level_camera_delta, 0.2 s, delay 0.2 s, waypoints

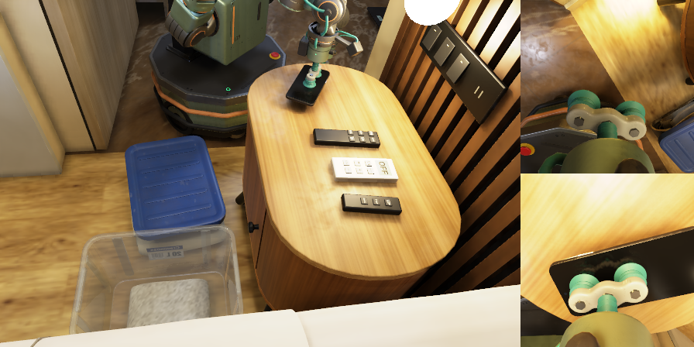R 180 551 783, 0 100 0, -40 0 -92, 0. L 270 723 1074, 0 100 0, -59 0 -80, 40. Camera 1126, 7 77 64, 100 -9 0

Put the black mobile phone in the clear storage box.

R469485489501500501500 L500500500
